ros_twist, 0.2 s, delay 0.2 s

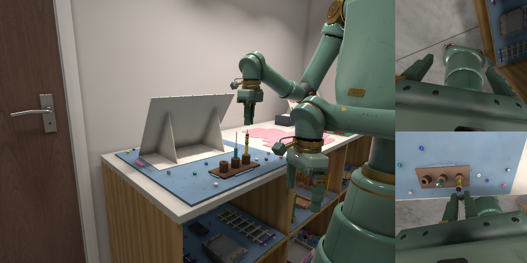R 383 -214 983, 0 0 -100, -72 -70 0, 14. L 334 100 848, 0 0 -100, 0 -100 0, 110. Base. Camera 657 617 1142, -9 -97 -23, -100 9 0

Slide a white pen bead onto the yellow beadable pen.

right_twist: {linear: {x: 0.000, y: 0.000, z: 0.000}, angular: {x: 0.00, y: 0.00, z: 0.00}}
right_gripper: {position: 0.011}
left_twist: {linear: {x: 0.000, y: 0.000, z: 0.000}, angular: {x: 0.00, y: 0.00, z: 0.00}}
left_gripper: {position: 0.110}
cmd_vel: {linear: {x: 0.000, y: 0.000}, angular: {z: 0.00}}
